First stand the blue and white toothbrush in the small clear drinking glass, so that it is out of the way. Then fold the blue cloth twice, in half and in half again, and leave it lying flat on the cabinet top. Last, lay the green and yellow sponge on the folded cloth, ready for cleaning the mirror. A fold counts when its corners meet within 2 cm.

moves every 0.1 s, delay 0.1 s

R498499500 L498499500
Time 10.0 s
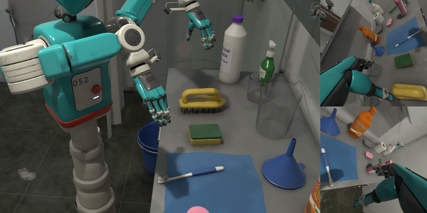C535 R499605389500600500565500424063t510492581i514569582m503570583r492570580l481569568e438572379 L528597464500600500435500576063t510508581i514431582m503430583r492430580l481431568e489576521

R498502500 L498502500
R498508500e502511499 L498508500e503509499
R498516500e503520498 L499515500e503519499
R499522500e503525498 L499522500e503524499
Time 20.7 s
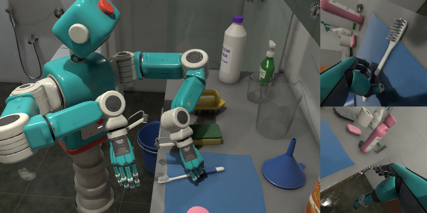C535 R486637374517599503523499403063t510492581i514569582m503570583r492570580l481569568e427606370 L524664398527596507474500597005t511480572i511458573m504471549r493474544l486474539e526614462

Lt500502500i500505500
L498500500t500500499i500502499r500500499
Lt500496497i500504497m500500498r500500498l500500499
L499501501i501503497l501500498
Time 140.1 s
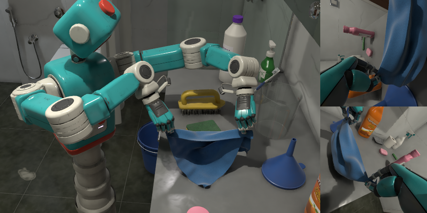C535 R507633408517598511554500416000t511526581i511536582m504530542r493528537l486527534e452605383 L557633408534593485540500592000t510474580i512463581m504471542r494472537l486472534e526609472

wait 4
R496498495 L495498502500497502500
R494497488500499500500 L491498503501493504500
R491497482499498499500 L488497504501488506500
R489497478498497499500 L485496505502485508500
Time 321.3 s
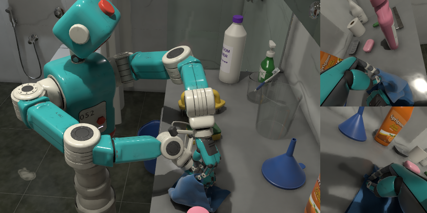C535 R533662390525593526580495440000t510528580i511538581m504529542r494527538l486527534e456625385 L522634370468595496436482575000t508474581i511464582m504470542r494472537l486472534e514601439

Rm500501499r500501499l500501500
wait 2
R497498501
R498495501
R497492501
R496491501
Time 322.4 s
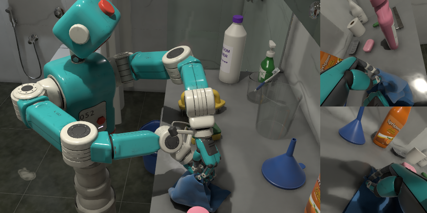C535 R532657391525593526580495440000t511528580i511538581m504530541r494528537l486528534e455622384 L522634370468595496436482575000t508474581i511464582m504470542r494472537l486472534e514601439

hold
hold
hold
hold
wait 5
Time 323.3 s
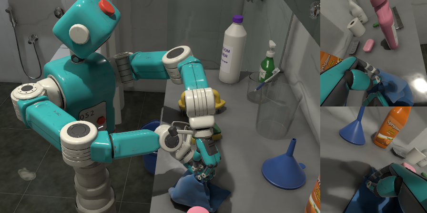C535 R532657391525593526580495440000t511528580i511538581m504530541r494528537l486528534e455622383 L522634370468595496436482575000t508474581i511464582m504470542r494472537l486472534e514601439

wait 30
R497498501
R494493504500499499500
R490487507499498498500
R487483510498498497500
R485483513499497497500
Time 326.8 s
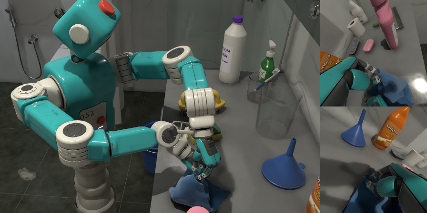C535 R530654393526593525581493442000t511528580i511538581m504530541r494528537l486528534e453620382 L522634370468595496436482575000t508474581i511464582m504470542r494472537l486472534e514601439

R482484515499496498500
R479486517498495499500
R477488517498495498500
R477489516498496498500
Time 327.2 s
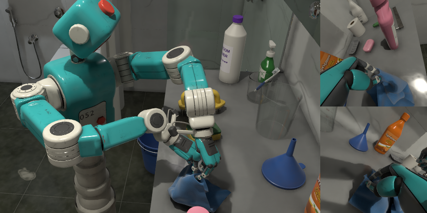C535 R522647399528593525584489447000t511528580i511538581m504530541r494528537l486528534e449617378 L522634370468595496436482575000t508474581i511464582m504470542r494472537l486472534e514601439

R477489515497497498500
R478489515496497499500
R481488513496498499500
R483488511
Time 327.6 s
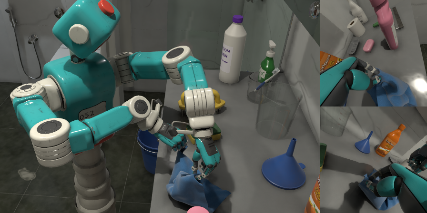C535 R513643405529593522586484452000t511528580i511538581m504530541r494528537l486528534e444613375 L522634370468595496436482575000t508474581i511464582m504470542r494472537l486472534e513601439

R486486509499499500500
R489486507
R493490504
hold
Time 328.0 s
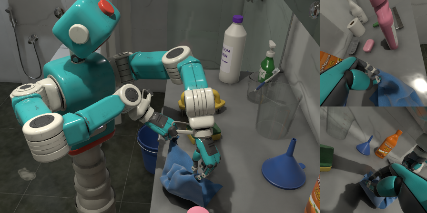C535 R509637408529593520587483453000t511528580i511538581m504530541r494528537l486528534e442609375 L522634370468595496436482575000t508474581i511464582m504470542r494472537l486472534e513601439

hold
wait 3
R500500501
hold
hold
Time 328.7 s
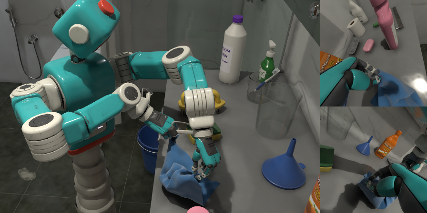C535 R509637408529593521587483453000t511528580i511538581m504530541r494528537l486528534e442609375 L522634370468595496436482575000t508474581i511464582m504470542r494472537l486472534e513601439

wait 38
R507500496500503498500
R515501490501505495500
R520503488501505495500
R521505488501505495500
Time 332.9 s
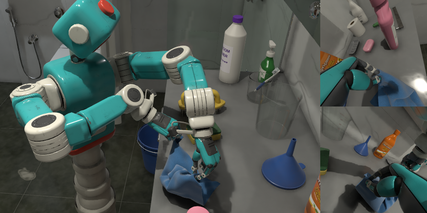C535 R512637406533592520584481450000t511528580i511538581m504530541r494528537l486528534e443610375 L522634370468595496436482575000t508474581i511464582m504470542r494472537l486472534e513601439

R522506487500504496500
R522506486500503497500
R519506488500503498500
R514505491500502498500
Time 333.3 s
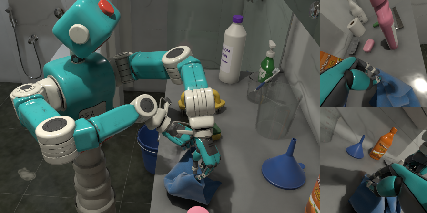C535 R522640400539590519580477445000t511528580i511538581m504530541r494528537l486528534e447614377 L522634370468595496436482575000t508474581i511464582m504470542r494472537l486472534e513601439

R507503495
hold
hold
hold
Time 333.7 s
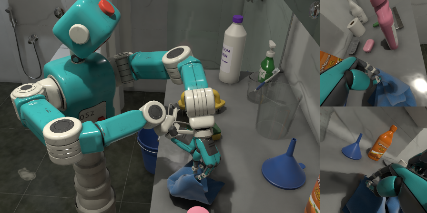C535 R527641398540590518579476443000t511528580i511538581m504530541r494528537l486528534e449615378 L522634370468595496436482575000t508474581i511464582m504470542r494472537l486472534e514601439

R498499501
R498499501500501500500
hold
R498499501
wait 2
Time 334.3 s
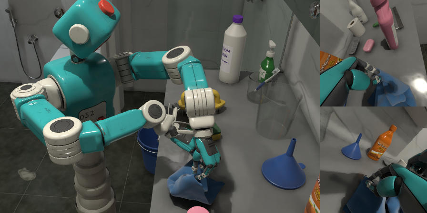C535 R526641398541590518578476443000t511528580i511538581m504530541r494528537l486528534e449615379 L522634370468595496436482575000t508474581i511464582m504470542r494472537l486472534e514601439

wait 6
R505504497
R512508494
R516510493
R515510493
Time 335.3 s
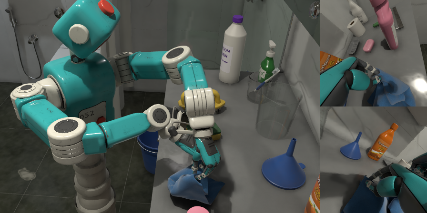C535 R530644396540590518578476443000t511528580i511538581m504530541r494528537l486528534e451616380 L522634370468595496436482575000t508474581i511464582m504470542r494472537l486472534e513601439

R513512493500499500500
R512515493501499501500
R509517494501499501500
R506518496501499502500
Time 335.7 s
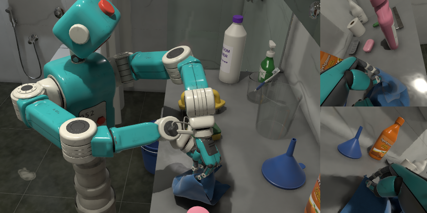C535 R537650393539590519579478443000t511528580i511538581m504530541r494528537l486528534e455620384 L522634370468595496436482575000t508474581i511464582m504470542r494472537l486472534e514601439

R503517497502499503500
R502515499502499503500
R500509500
hold
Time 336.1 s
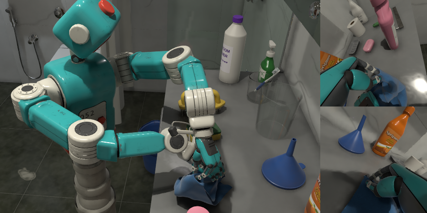C535 R539657392535591522581482444000t511528580i511538581m504530541r494528537l486528534e458623387 L522634370468595496436482575000t508474581i511464582m504470542r494472537l486472534e514601439

hold
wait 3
R496499501
hold
hold
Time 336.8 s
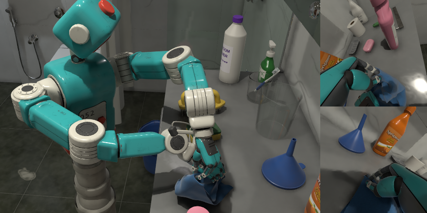C535 R539657392535591522581482444000t511528580i511538581m504530541r494528537l486528534e458624387 L522634370468595496436482575000t508474581i511464582m504470542r494472537l486472534e514601439

hold
R498505500501501501500
R498509500502502503500
R499511500502503503500
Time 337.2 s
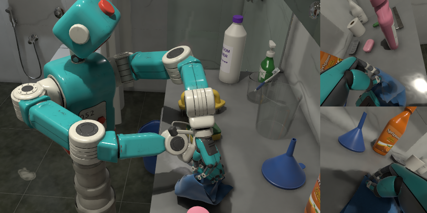C535 R539658391534591522581484443000t511528580i511538581m504530541r494528537l486528534e458624387 L522634370468595496436482575000t508474581i511464582m504470542r494472537l486472534e514601439

R499510499502503503500
hold
R497501501500501500500
hold
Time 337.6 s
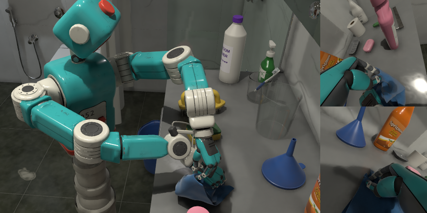C535 R539662391532592523579488440000t511528580i511538581m504530541r494528537l486528534e460626390 L522634370468595496436482575000t508474581i511464582m504470542r494472537l486472534e514601439

hold
R498499499
R499499499t500504498i501495498m500500501r500500501l500500501
R499499500t499494501i500503501m500499505r500499504l501499503
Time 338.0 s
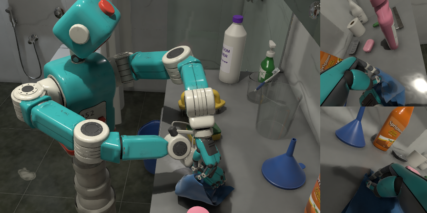C535 R540662390532592523579487440000t511528580i511538581m504530541r494528537l486528534e460626390 L522634370468595496436482575000t508474581i511464582m504470542r494472537l486472534e514601439

R499499500t499487502i499509502l500499503
R499499499t499484502i499513502m500499506r500499505
R499499499i499509500
R499499500l500499502
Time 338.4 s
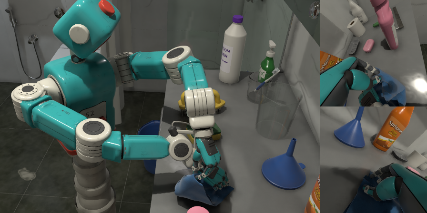C535 R541662390532592523579487440012t510516582i510548583m504528547r494527542l485527537e461626391 L522634370468595496436482575000t508474581i511464582m504470542r494472537l486472534e514601439

R498498500t499496500i500501500
R496492501499501499500t499497500
R495486503499501498500t499497500l501500501
R491483504498501497500t500499500
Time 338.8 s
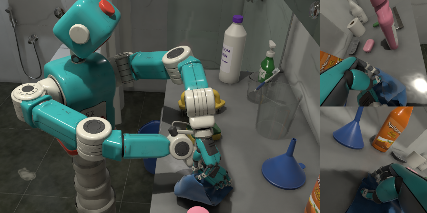C535 R541660390533592522578486439018t510511582i510550583m504528549r494527543l486526539e461626392 L522634370468595496436482575000t508474581i511464582m504470542r494472537l486472534e514601439

R487484505498501497500t500501500
R484486508498501497500
R483488509499501498500
R488492506
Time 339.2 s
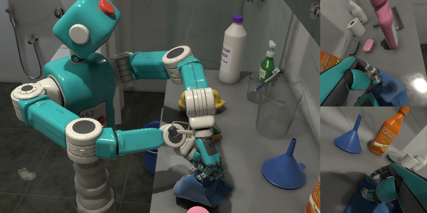C535 R537654392537591519577481439018t510511582i510550583m504528549r494527543l486526539e457622386 L522634370468595496436482575000t508474581i511464582m504470542r494472537l486472534e514601439

R494497503
hold
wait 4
R499500501
hold
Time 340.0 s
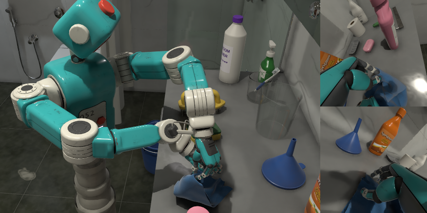C535 R535652393537591519577481438018t510511582i510550583m504528549r494527543l486526539e455620384 L522634370468595496436482575000t508474581i511464582m504470542r494472537l486472534e514601439

hold
hold
R499502500502503501500t500503499i500496499
R500506499504505502500t501509499i501490498m500500499r500500499l500500499
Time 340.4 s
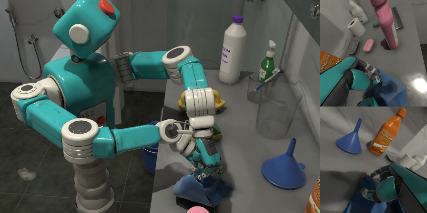C535 R535653393537591519576482438018t510512582i510550583m504528549r494527543l486526539e456621384 L522634370468595496436482575000t508474581i511464582m504470542r494472537l486472534e514601439

R501509498506508502500t500502500i500497500m500500501r499500500l499500500
R502511497507509503500t501506499i501494499m500501500l500500499
R501511497507509503500t500498501i500503501m500500501r500500501l500500501
R500509498506507502500
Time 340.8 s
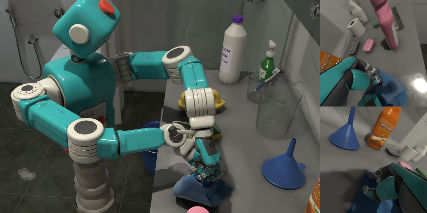C535 R537657392536590523569491428008t510518581i511543582m504529549r493527543l486526539e458622387 L522634370468595496436482575000t508474581i511464582m504470542r494472537l486472534e514601439

R500507499503504501500i499504501
R499507499
R499507499
R498506500
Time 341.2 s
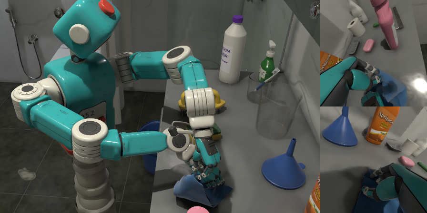C535 R538661391536590525566495425013t510515582i510547583m504528549r494527544l486526540e459625389 L522634370468595496436482575000t508474581i511464582m504470542r494472537l486472534e514601439

R498503501
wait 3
R497500500t499500500
hold
hold
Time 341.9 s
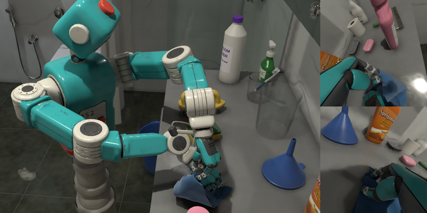C535 R538662391536590525566495425013t510515582i510547583m504528549r494527544l486526540e460626390 L522634370468595496436482575000t508474581i511464582m504470542r494472537l486472534e514601439

hold
R498500501t499500499
hold
R498500502501500500500
R498500501t499497500i500503500
R498500500t499496500
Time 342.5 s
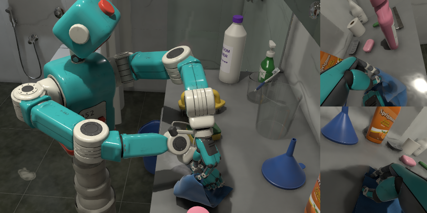C535 R538662391536590525566495425013t510515581i510547583m504528549r494527544l486526540e460626390 L522634370468595496436482575000t508474581i511464582m504470542r494472537l486472534e513601439

R498500498t499493500i500506500
R499500497t499493500
R500500497t498491500i500505500
R500500498t498491500i500504500
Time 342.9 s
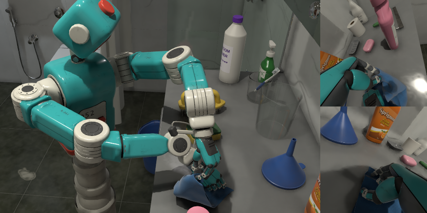C535 R539662390536590526566495425020t511510581i510552583m504528549r494527544l486526540e460626390 L522634370468595496436482575000t508474581i511464582m504470542r494472537l486472534e513601439

R499500499t498490500i500505500
R499500499t498491500i500505500
R500500499t497493500
hold
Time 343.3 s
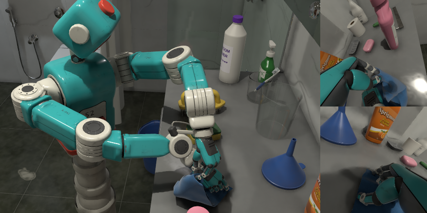C535 R540662389535590526566496425032t511501582i510557583m504528549r494527544l486526540e461626392 L522634370468595496436482575000t508474581i511464582m504470542r494472537l486472534e513601439

Rt498500500
Rt499510501i500494500m500500499r500500499l500500499
Rt500516500i501488500m500500498r500500498l500500498
R497500501t500519499i501486499l501500498
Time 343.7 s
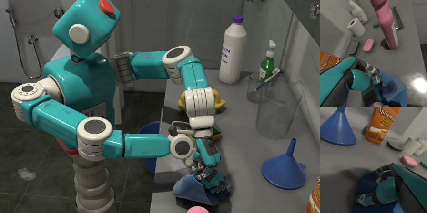C535 R540662389535590526566496425034t510499582i510558583m504528549r494527544l486526539e461626392 L522634370468595496436482575000t508474581i511464582m504470542r494472537l486472534e513601439

Rt499499500i500506500m500500501r500500501l500500501
Rt498492500l500500501
Rt497488500
Rt497490499
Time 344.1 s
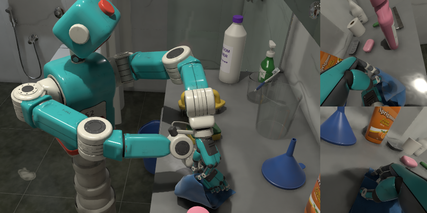C535 R540662388535590526566496425024t512509583i510556583m504528549r494527543l486526539e461626392 L522634370468595496436482575000t508474581i511464582m504470542r494472537l486472534e513601439

Rt497492499
Rt497495499
Rt497497499
Rt496499499
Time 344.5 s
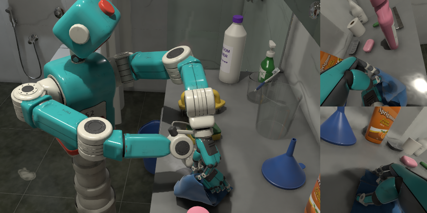C535 R540662388535590526566496425035t511499582i510559583m504528549r494527544l486526539e461626392 L522634370468595496436482575000t508474581i511464582m504470542r494472537l486472534e513601439

R497499501t496500500
R496494502498501499500t496501500
R495488503497502498500t497502500
R493487504t500503500
R492490506500500498500t502503501
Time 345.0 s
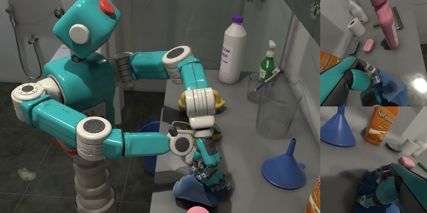C535 R540660389537590523565493424034t507500581i510559583m504528549r494527544l486526539e461625391 L522634370468595496436482575000t508474581i511464582m504470542r494472537l486472534e513601439

R493495507
R493498507500500500500
R493498507500500501500t501501500
R493499506
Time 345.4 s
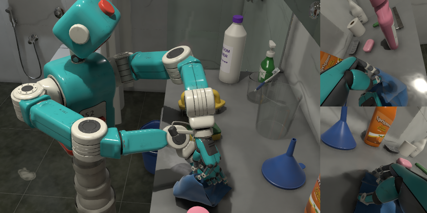C535 R538658391538590523564492424031t509502582i510559583m504528549r494527544l486526539e459623389 L522634370468595496436482575000t508474581i511464582m504470542r494472537l486472534e514601439

R494502504501499501500
R495505502502499501500
R497506501502499501500
R497507501501499501500
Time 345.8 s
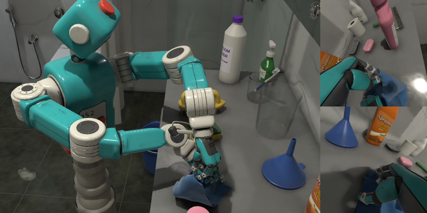C535 R536659393536590525565494424031t510503582i510559583m504528549r494527544l486526539e459623388 L522634370468595496436482575000t508474581i511464582m504470542r494472537l486472534e514601439

R498507501501499501500
R498507500501499501500
hold
hold
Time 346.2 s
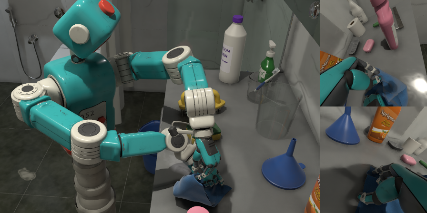C535 R536662393535590527566497425031t510503582i510559583m504528549r494527544l486526539e459625388 L522634370468595496436482575000t508474581i511464582m504470542r494472537l486472534e514601439

hold
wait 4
R498495500
R498490501
R498488501500501499500
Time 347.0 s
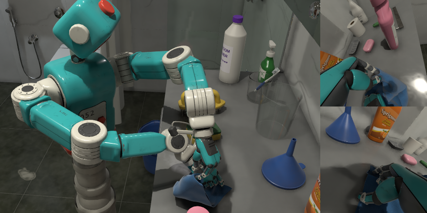C535 R537662393534590527566497425031t510503582i510559583m504528549r494527544l486526539e459625388 L522634370468595496436482575000t508474581i511464582m504470542r494472537l486472534e514601439

R498489501499501499500t500506500i500496500
Rt500512500i500490500
R498497501
Rt500510500i500490500
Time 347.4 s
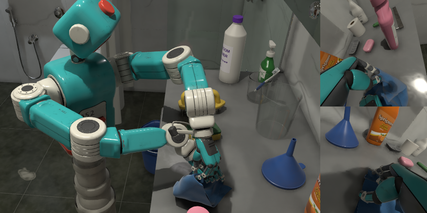C535 R537658393535590526566496425024t510508582i510555583m504528549r494527544l486526539e459623388 L522634370468595496436482575000t508474581i511464582m504470542r494472537l486472534e514601439

Rt500504499i500495499
Rt501510498i501490498m500500498r500500499l500500499
Rt500501499i500496499m499500500r499500500l500500501
Rt500505499i500493499m500500499r500500499l501500500
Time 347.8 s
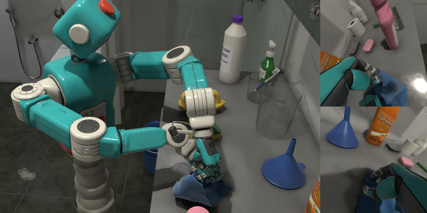C535 R537658393535590526566496425008t510518582i510544582m504528549r494527544l486526539e459623388 L522634370468595496436482575000t508474581i511464582m504470542r494472537l486472534e514601439

Rt500499500i500501500m500500501r500500501l500500501
Rt500505499i501495499m500500499r500500499l500500499
Rt500497501i500504501m500500501r500500501l500500501
Ri499503501l501500500
hold
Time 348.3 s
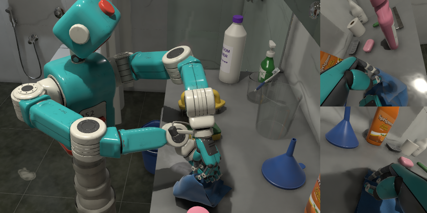C535 R537658393535590526566496425002t510522581i511540582m504528548r493527543l486526539e459623388 L522634370468595496436482575000t508474581i511464582m504470542r494472537l486472534e514601439

hold
R496503498501499500500r500500499
R494506496
R494507497501499500500
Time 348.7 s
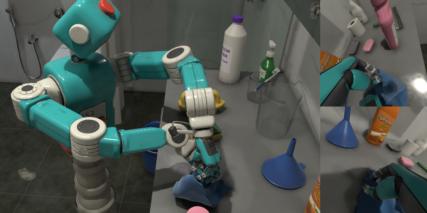C535 R537658392535590526566496425008t510518582i510543583m504528549r494527544l486526539e459623388 L522634370468595496436482575000t508474581i511464582m504470542r494472537l486472534e514601439

R496507499
R497507500501500501500
R498506501
R498504501
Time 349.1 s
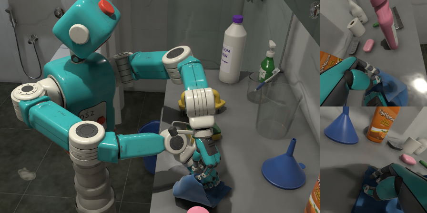C535 R536662391534590528567498426008t510518582i510543583m504528549r494527543l486526539e458625387 L522634370468595496436482575000t508474581i511464582m504470542r494472537l486472534e514601439

hold
hold
Rt499500500i500501500
R498500501500499500500
hold
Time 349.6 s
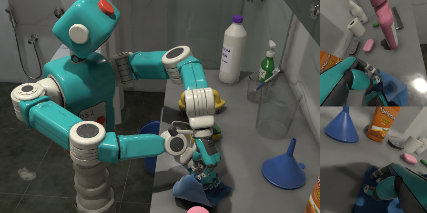C535 R536662391534590528567498426008t511518582i510543583m504528549r494527543l486526539e458626388 L522634370468595496436482575000t508474581i511464582m504470542r494472537l486472534e513601439

R498501501500500500500t498500501
hold
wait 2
R494500504
R489500507e493504493
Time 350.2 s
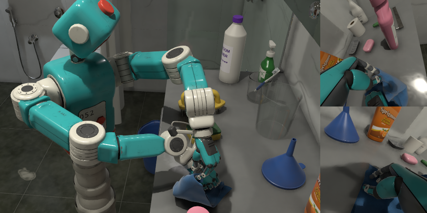C535 R536662391534590529567498426007t511519583i510543583m504528549r494527543l486526539e458626388 L522634370468595496436482575000t508474581i511464582m504470542r494472537l486472534e513601439

R488500509t497498500
R488500509t497497500i499500501
R488500509
R488500508t498496499
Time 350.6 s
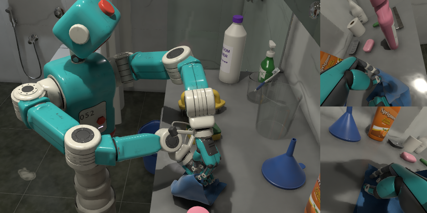C535 R532662394534590528567498426006t510520582i510544583m504528549r494527543l486526539e456626385 L522634370468595496436482575000t508474581i511464582m504470542r494472537l486472534e513601439

R492500505t498496500
Ri500499499
R498495501499497500500t499497500
R498489501497495500500t500498500
